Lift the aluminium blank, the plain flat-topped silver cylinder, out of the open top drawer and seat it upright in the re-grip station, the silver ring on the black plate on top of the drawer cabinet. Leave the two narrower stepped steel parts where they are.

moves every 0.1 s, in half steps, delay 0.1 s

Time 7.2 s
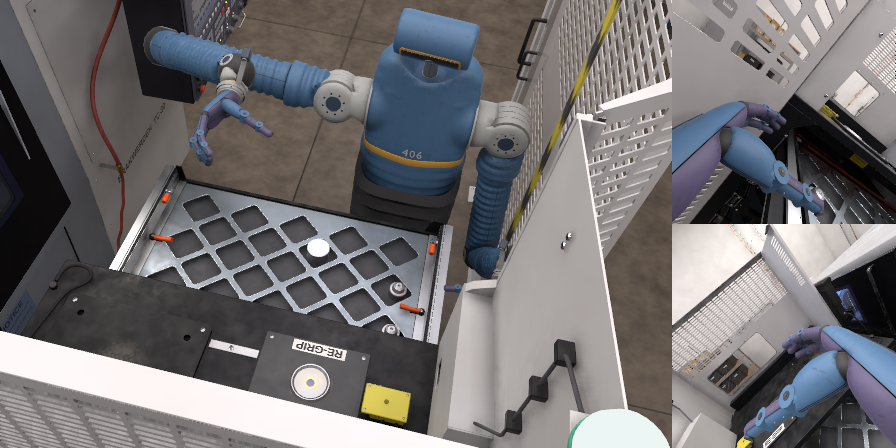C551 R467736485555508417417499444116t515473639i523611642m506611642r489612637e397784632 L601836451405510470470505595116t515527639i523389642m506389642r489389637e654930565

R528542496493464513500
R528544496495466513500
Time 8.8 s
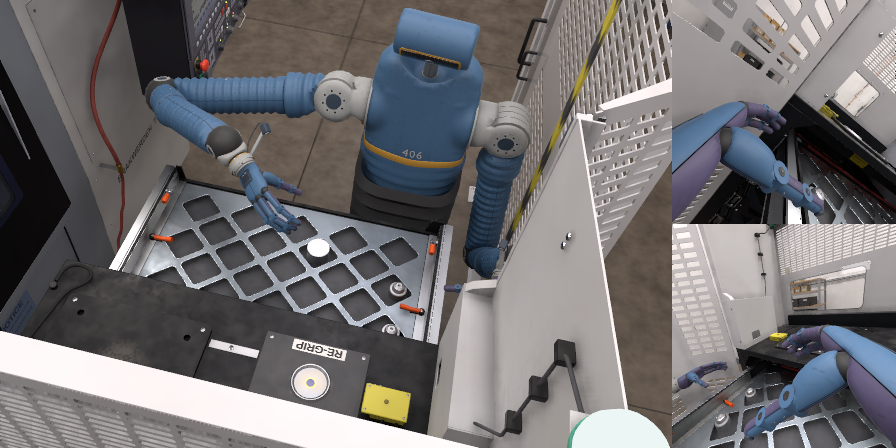C551 R498793491582555483499472404116t515473639i523611642m506611642r489612637e395818618 L601836451405510469470505595116t515527639i523389642m506389642r489389637e654930565

R541588527511482527500
R536590530511482525500
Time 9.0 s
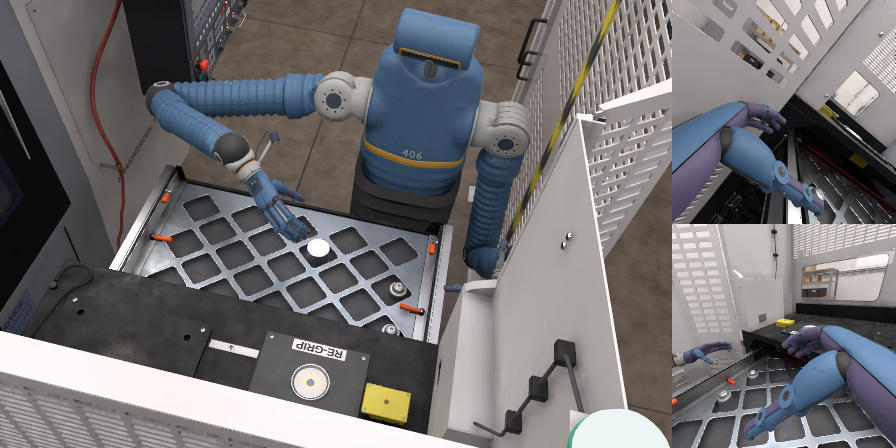C551 R502803494576564491508476403116t515473639i523611642m506611642r489612637e395820615 L601836451405510469470505595116t515527639i523389642m506389642r489389637e654930565

R530590533511480523500
R525592536512480519500
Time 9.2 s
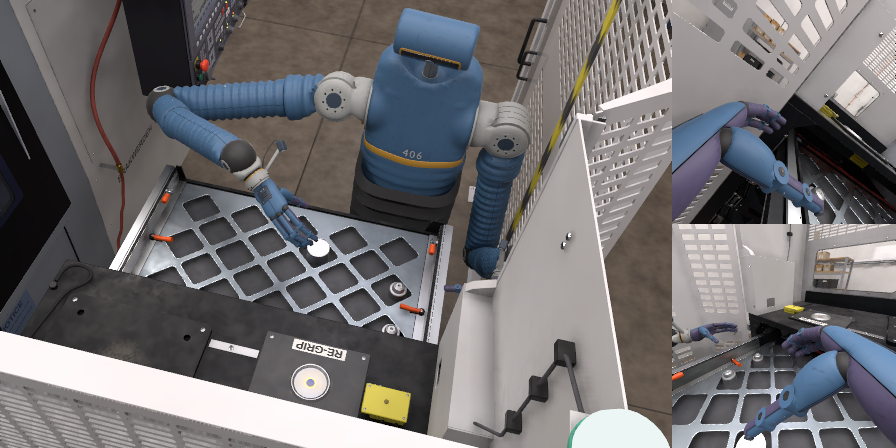C551 R505813498571570498516481403116t515473639i523611642m506611642r489612637e395823614 L601836451405510470470505595116t515527639i523389642m506389642r489389637e654930565

R519588535511480515500
R513584536510480512500
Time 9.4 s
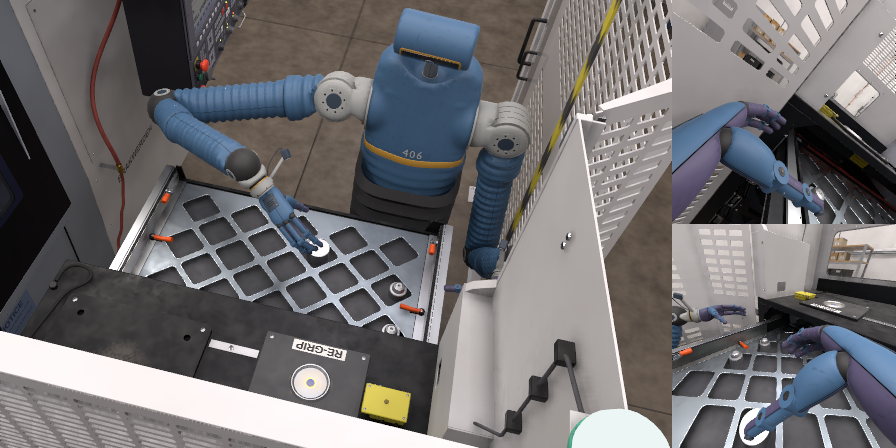C551 R507824502566574507525487404116t515473639i523611642m506611642r489612637e396825613 L601836451405510470470505595116t515527639i523389642m506389642r489389637e654930565

R505572534508482512500e500498516
R501558531506484510500e500492516
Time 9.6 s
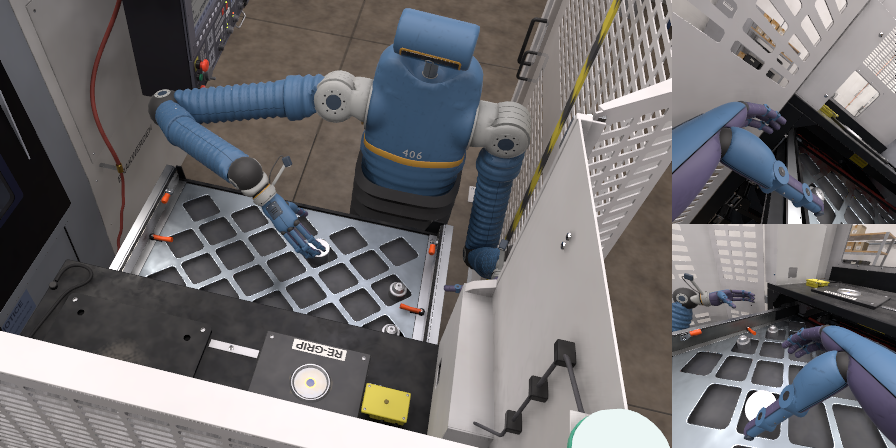C551 R508833506563577514532491406116t515473639i523611642m506611642r489612637e396827614 L601836451405510470470505595116t515527639i523389642m506389642r489389637e654930565

R499542524505488505500e500494516
R499528516503492503500e499492514
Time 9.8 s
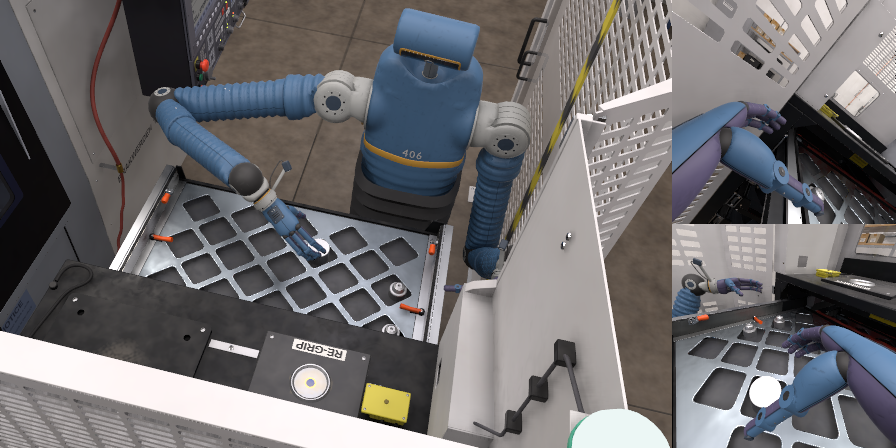C551 R507839509559578519537494407116t515473639i523611642m506611642r489612637e396826616 L601836451405510470470505595116t515527639i523389642m506389642r489389637e654930565

R498514510502496502500
R501502504502498502500
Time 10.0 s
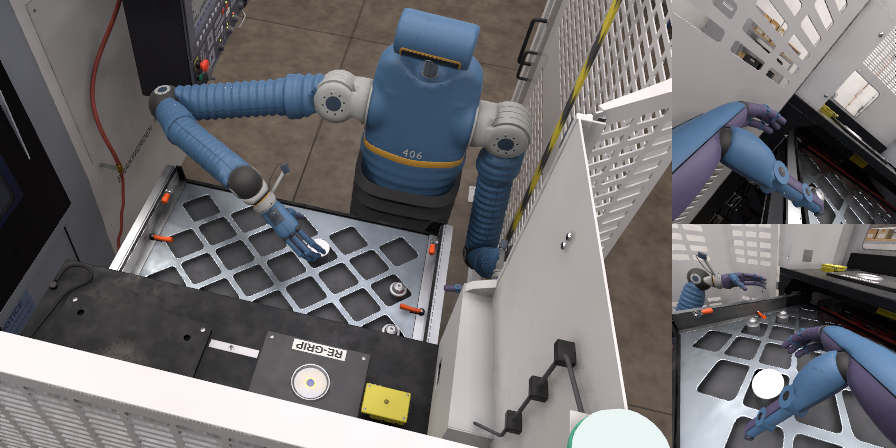C551 R507842510559578521540495408116t515473639i523611642m506611642r489612637e396825618 L601836451405510470470505595116t515527639i523389642m506389642r489389637e654930565

hold
hold
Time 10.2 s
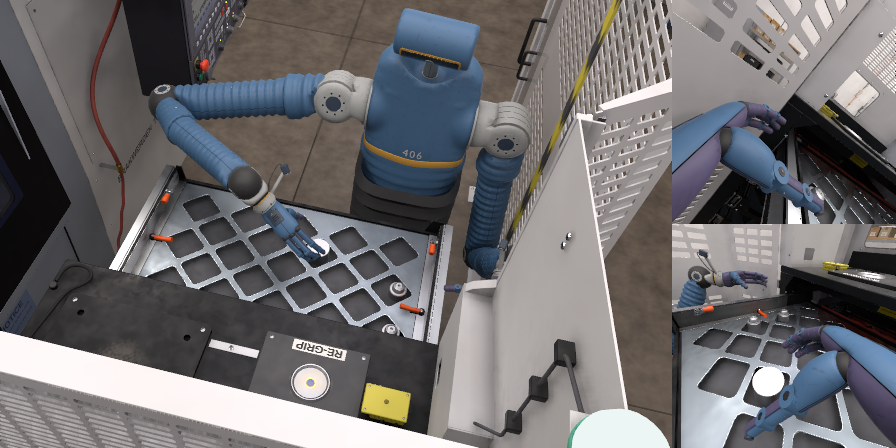C551 R506842511558579522540496408116t515473639i523611642m506611642r489612637e396825618 L601836451405510470470505595116t515527639i523389642m506389642r489389637e654930565

R502498502
hold
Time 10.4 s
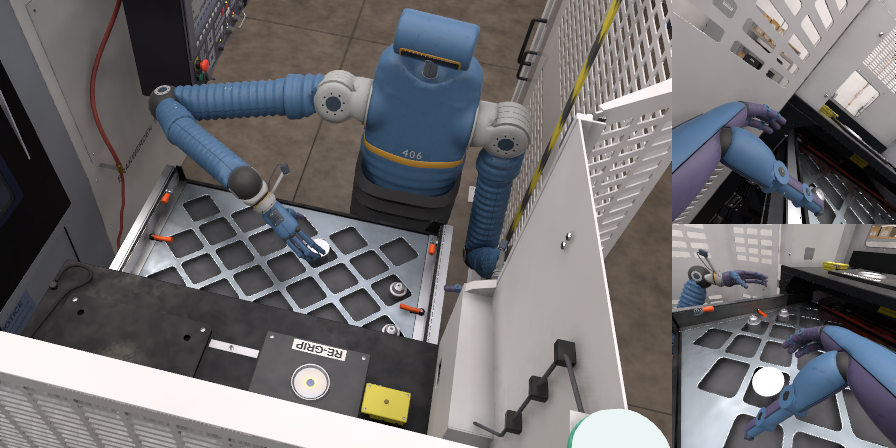C551 R506842511558579522540496408116t515473639i523611642m506611642r489612637e396826617 L601836451405510470470505595116t515527639i523389642m506389642r489389637e654930565

R505500503
R511514505
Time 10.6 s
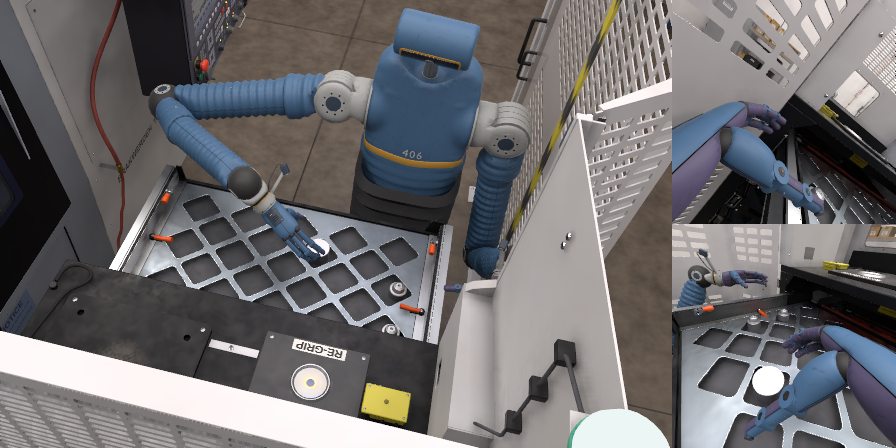C551 R506843511558579522540496408116t515473639i523611642m506611642r489612637e396825618 L601836451405510470470505595116t515527639i523389642m506389642r489389637e654930565

R519530508
R520538511
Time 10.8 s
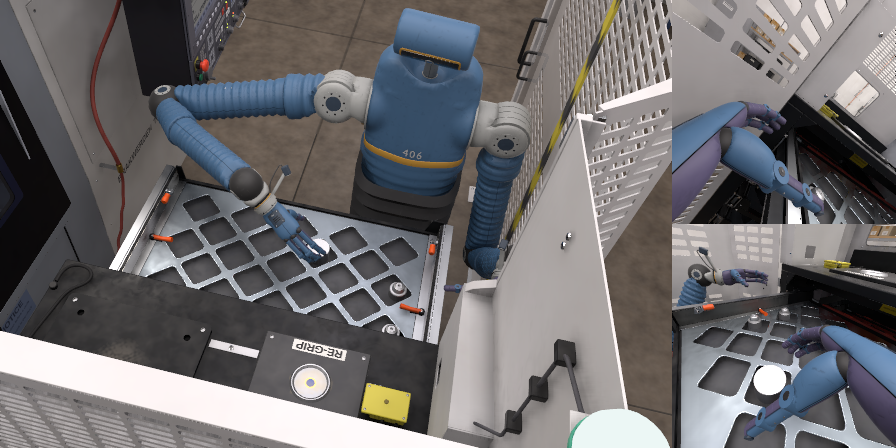C551 R507845511558579522540496408116t515473639i523611642m506611642r489612637e396826618 L601836451405510470470505595116t515527639i523389642m506389642r489389637e654930565

R520538511
R516532510
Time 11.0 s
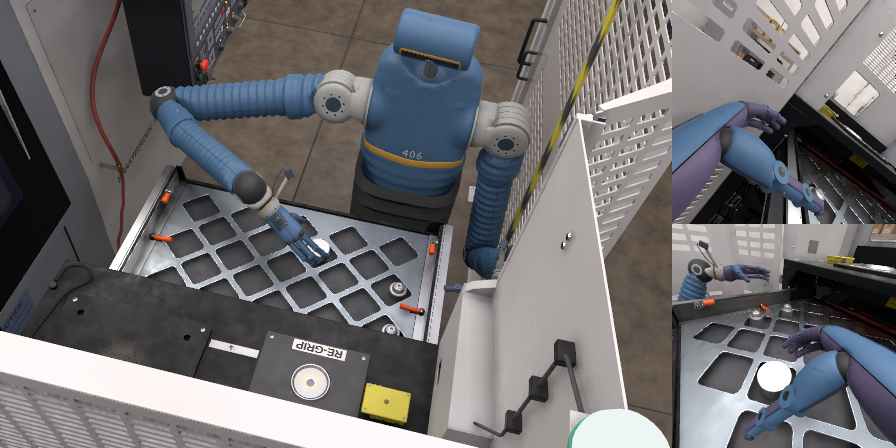C551 R509850512558578522540496408116t515473639i523611642m506611642r489612637e396827618 L601836451405510470470505595116t515527639i523389642m506389642r489389637e654930565

R512524511
R508514510
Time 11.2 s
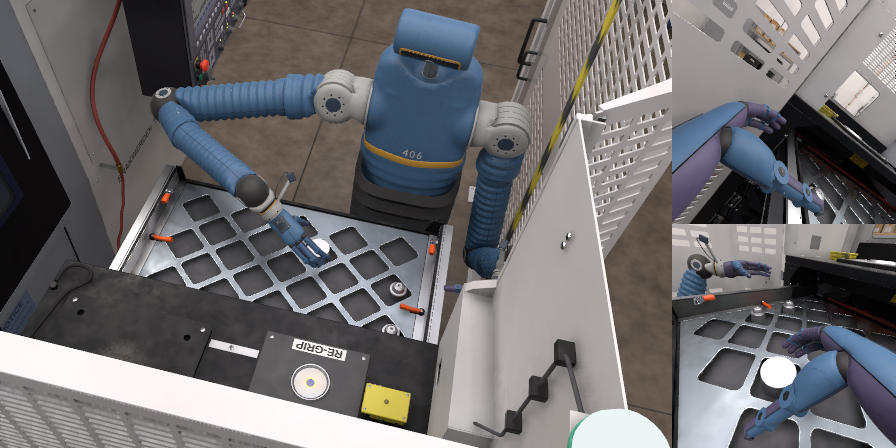C551 R511853513558578522540496408116t515473639i523611642m506611642r489612637e396828619 L601836451405510470470505595116t515527639i523389642m506389642r489389637e654930565

R504508509
hold
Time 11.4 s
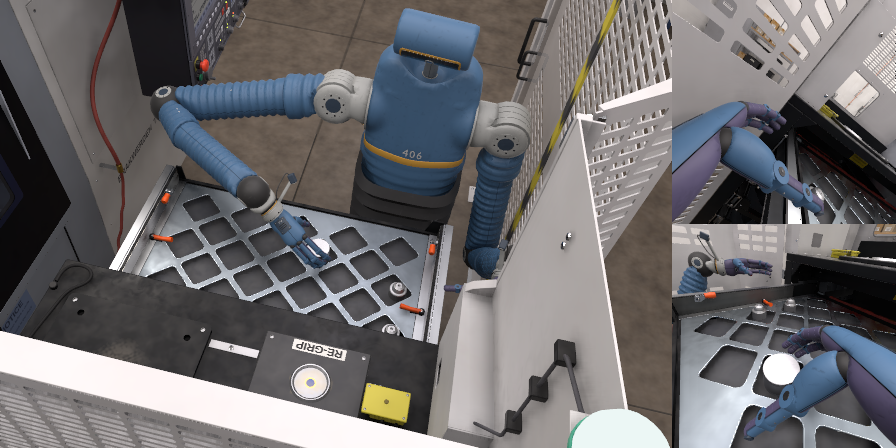C551 R511855514558578522540496408116t515473639i523611642m506611642r489612637e396828620 L601836451405510470470505595116t515527639i523389642m506389642r489389637e654930565

hold
hold
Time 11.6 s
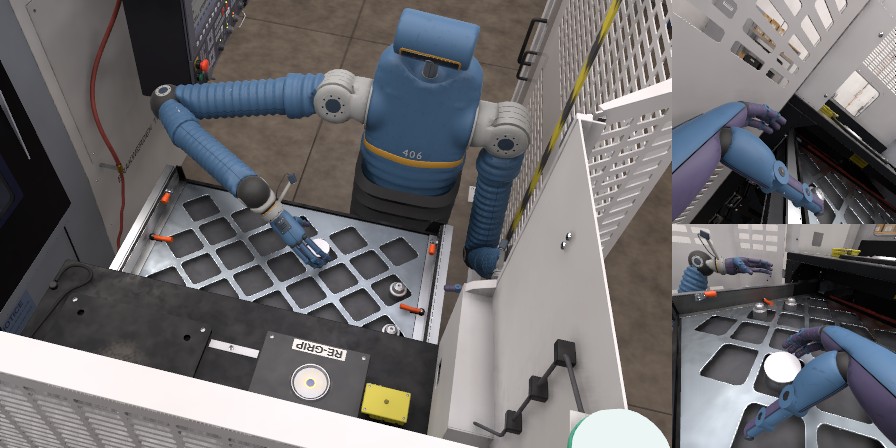C551 R511855514558579522540496408116t515473639i523611642m506611642r489612637e396827620 L601836451405510470470505595116t515527639i523389642m506389642r489389637e654930565

hold
hold
R503494503
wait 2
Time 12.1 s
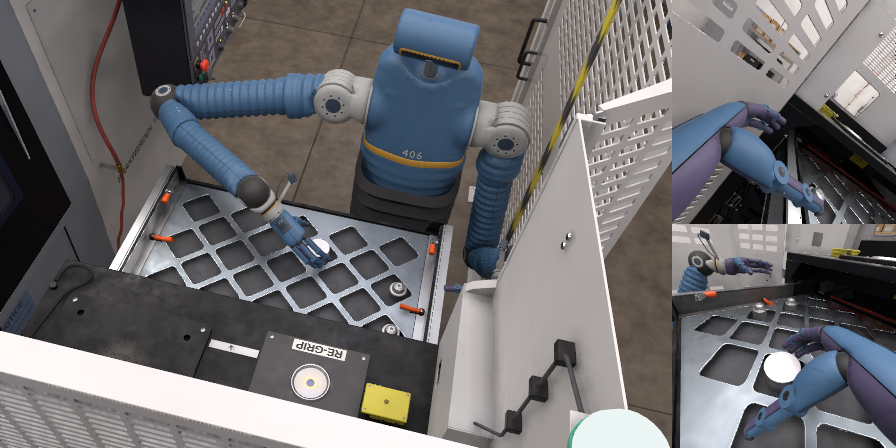C551 R511855514558579522540496408116t515473639i523611642m506611642r489612637e396827620 L601836451405510470470505595116t515527639i523389642m506389642r489389637e654930565

R504496501t502501501i500504499m500498500r500499500
Rt499507503i501515495m500486500r500485502
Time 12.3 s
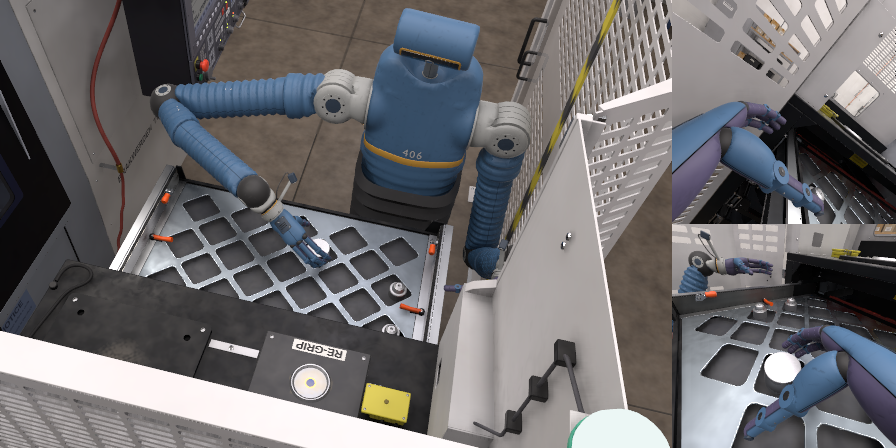C551 R511855515558579522540496408116t515473639i523611642m506611642r489612637e396826620 L601836451405510470470505595116t515527639i523389642m506389642r489389637e654930565

Rt495506500
Rt492506500r500487501
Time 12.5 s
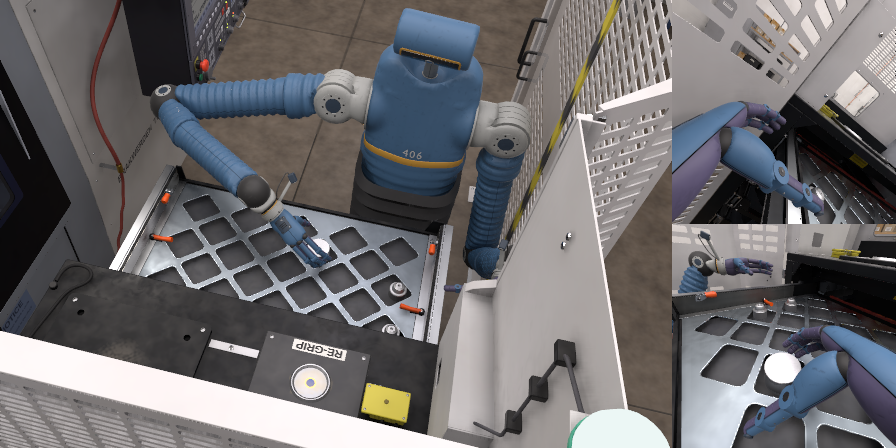C551 R511855515558579522540496408116t516475640i523616641m506607642r489608638e396827620 L601836451405510470470505595116t515527639i523389642m506389642r489389637e654930565

Rt495516504m500501500r500493499
Rt501539509r500495498
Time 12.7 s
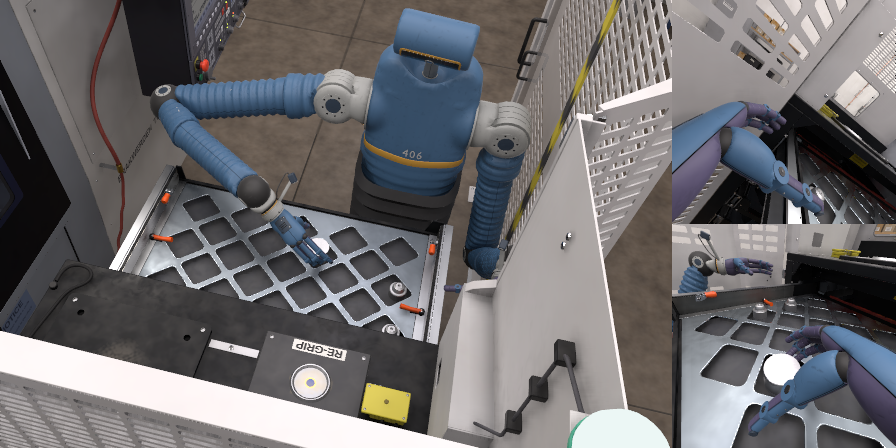C551 R511855514558579522540496408116t511478639i524625637m506599642r490597639e396827620 L601836451405510470470505595116t515527639i523389642m506389642r489389637e654930565

Rt504541508m500499500
Rt506542502m500496500r500495498
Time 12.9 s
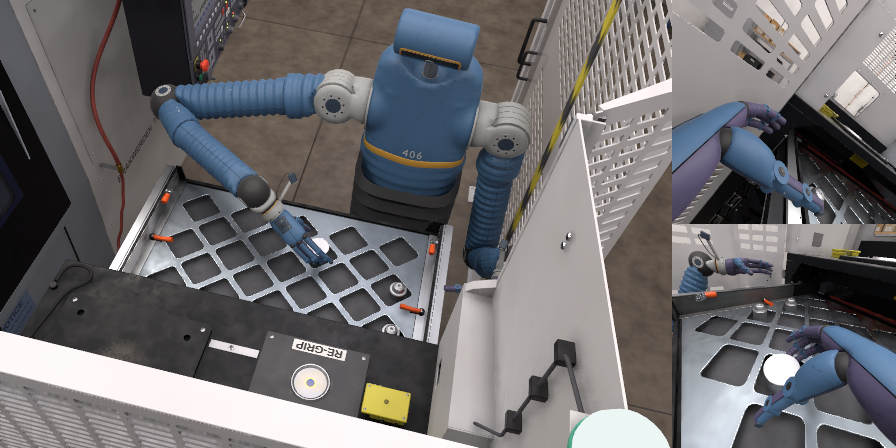C551 R511855514558579522540496408104t509494645i524626637m506601642r489594638e396827620 L601836451405510470470505595116t515527639i523389642m506389642r489389637e654930565

Rt506537497r500494499
Rt506537493r500494499
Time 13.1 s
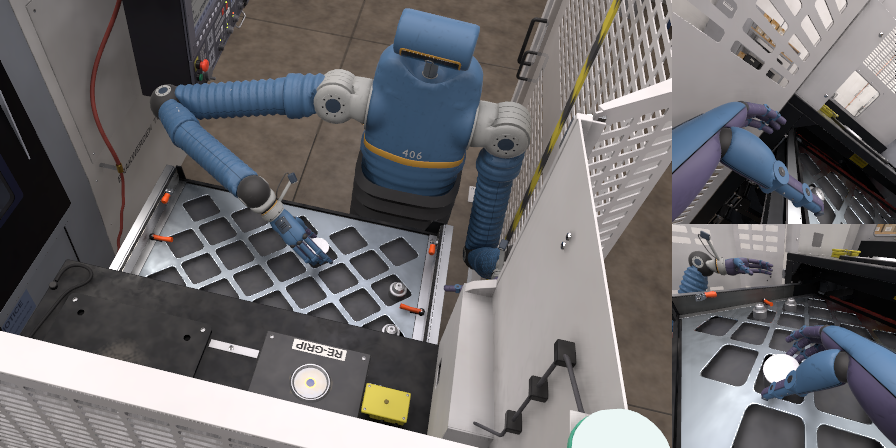C551 R511855514558579522540496408075t513522648i524626637m506599642r489592637e396827620 L601836451405510470470505595116t515527639i523389642m506389642r489389637e654930565

Rt505536492m500497500r501492500
Rt502533492m500491500r502487501
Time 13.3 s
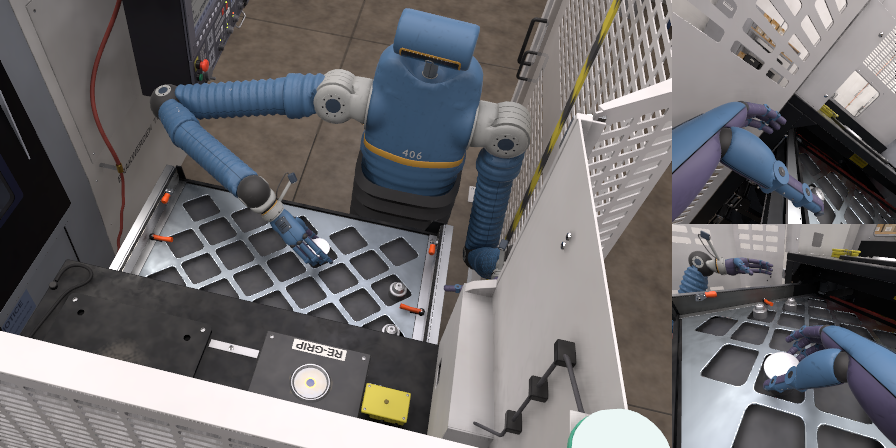C551 R511855515558579522540496408068t516531648i524626637m506602642r489595636e396827620 L601836451405510470470505595116t515527639i523389642m506389642r489389637e654930565

Rt498530492m501483500r503486501
Rt495530492r503484500
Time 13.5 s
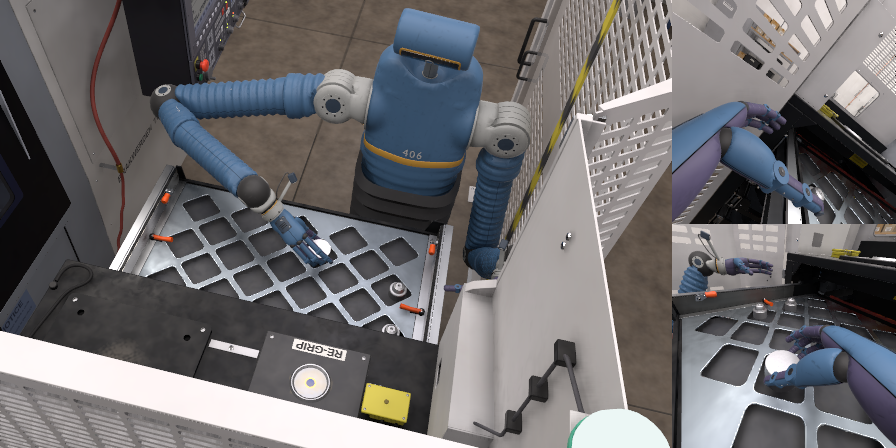C551 R511855515558579522540496408066t519535647i524626637m505605642r488598637e396827620 L601836451405510470470505595116t515527639i523389642m506389642r489389637e654930565

R503494503t493531491
R503490503t494532491
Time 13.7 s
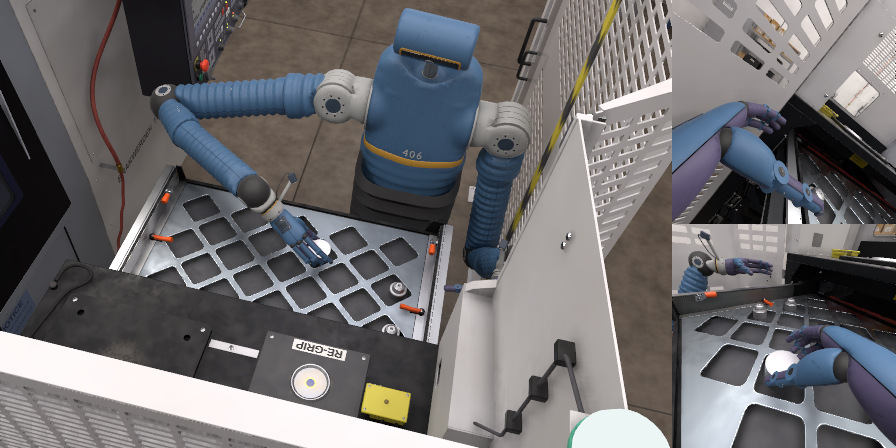C551 R511855515558579522540496408066t516534647i524626637m506605642r489598637e396827620 L601836451405510470470505595116t515527639i523389642m506389642r489389637e654930565

R503478503
R502464500
